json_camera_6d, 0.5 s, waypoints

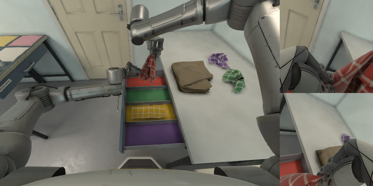R 85 -234 634, 8 67 74, 74 -53 40, 0, tips 17 43 134, 27 54 136, 6 54 137, -12 51 131. L 0 -147 717, 77 15 62, 35 71 -61, 0, tips 17 -42 135, 25 -54 136, 6 -53 136, -11 -51 132. Base. Head 0 52. Camera 1376, 0 -62 -79
{"right": {"position": [0.085, -0.234, 0.634], "rotation": [-0.664, -0.515, 0.541, 0.743, -0.535, 0.403], "gripper": 0.000, "thumb": [0.017, 0.043, 0.134], "index": [0.027, 0.054, 0.136], "middle": [0.006, 0.054, 0.137], "ring": [-0.012, 0.051, 0.131]}, "left": {"position": [0.000, -0.147, 0.717], "rotation": [0.526, -0.692, -0.494, 0.354, 0.707, -0.613], "gripper": 0.000, "thumb": [0.017, -0.042, 0.135], "index": [0.025, -0.054, 0.136], "middle": [0.006, -0.053, 0.136], "ring": [-0.011, -0.051, 0.132]}, "base": [0.000, 0.000, 0.000], "head": [-0.002, 0.900]}

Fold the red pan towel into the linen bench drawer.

{"right": {"position": [0.091, -0.232, 0.635], "rotation": [-0.807, -0.423, 0.412, 0.586, -0.657, 0.474], "gripper": 0.000, "thumb": [0.019, 0.066, 0.126], "index": [0.022, 0.041, 0.131], "middle": [0.006, 0.044, 0.132], "ring": [-0.012, 0.052, 0.131]}, "left": {"position": [-0.016, -0.153, 0.709], "rotation": [0.644, -0.612, -0.458, 0.308, 0.756, -0.578], "gripper": 0.000, "thumb": [0.020, -0.064, 0.127], "index": [0.022, -0.042, 0.131], "middle": [0.006, -0.046, 0.132], "ring": [-0.011, -0.051, 0.131]}, "base": [0.000, 0.000, -0.001], "head": [-0.002, 0.900]}
